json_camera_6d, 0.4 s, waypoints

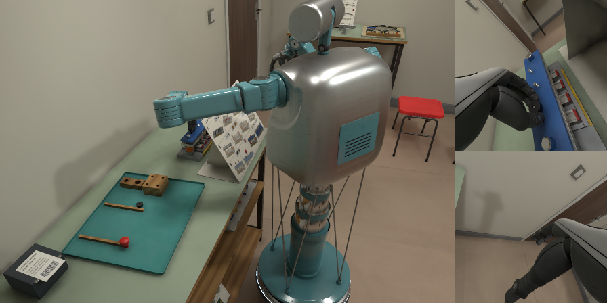R 254 -384 1705, 3 82 57, -50 -48 72, 96, tips 15 -12 123, 21 106 124, 4 106 125. L -160 -104 1534, 3 82 57, -9 57 -82, 21, tips 15 -28 124, 24 -65 125, 7 -64 125. Base. Camera 898, -3 -82 -57
{"right": {"position": [0.254, -0.384, 1.705], "rotation": [-0.864, 0.304, -0.400, -0.502, -0.479, 0.720], "gripper": 0.096, "thumb": [0.015, -0.012, 0.123], "index": [0.021, 0.106, 0.124], "middle": [0.004, 0.106, 0.125]}, "left": {"position": [-0.160, -0.104, 1.534], "rotation": [0.995, 0.024, -0.093, -0.090, 0.566, -0.820], "gripper": 0.021, "thumb": [0.015, -0.028, 0.124], "index": [0.024, -0.065, 0.125], "middle": [0.007, -0.064, 0.125]}, "base": [0.000, 0.000, 0.000]}

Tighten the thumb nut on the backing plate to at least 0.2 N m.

{"right": {"position": [0.254, -0.384, 1.705], "rotation": [-0.864, 0.304, -0.400, -0.502, -0.479, 0.720], "gripper": 0.096, "thumb": [0.015, -0.012, 0.123], "index": [0.021, 0.106, 0.124], "middle": [0.004, 0.106, 0.125]}, "left": {"position": [-0.160, -0.104, 1.535], "rotation": [0.870, 0.255, -0.422, -0.492, 0.503, -0.710], "gripper": 0.002, "thumb": [0.018, -0.055, 0.114], "index": [0.022, -0.052, 0.121], "middle": [0.006, -0.053, 0.120]}, "base": [0.000, 0.000, 0.000]}
